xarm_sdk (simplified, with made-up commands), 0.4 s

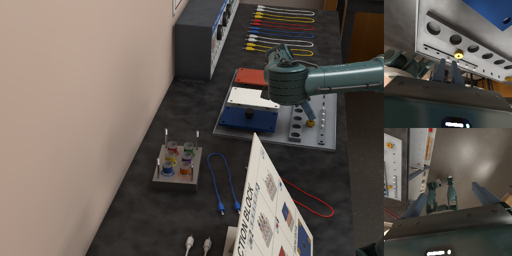R 382 -165 327, 0 0 -100, 0 -100 0, 110. L 331 307 65, -18 -49 -86, 95 -32 -1, 15. Base. Camera -882 1143 889, 79 -31 -52, -35 -94 2
right.set_servo_cartesian([382.4, -165.2, 327.1, 180.0, 0.0, 0.0])
right.set_gripper_position(850)
left.set_servo_cartesian([330.6, 307.2, 65.0, -179.4, 31.2, 71.4])
left.set_gripper_position(113)
base.move(0.0, 0.0, 0.0)

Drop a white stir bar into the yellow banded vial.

right.set_servo_cartesian([382.1, -165.2, 326.9, 180.0, 0.0, 0.0])
left.set_servo_cartesian([332.7, 302.8, 64.4, -179.8, 31.8, 71.3])
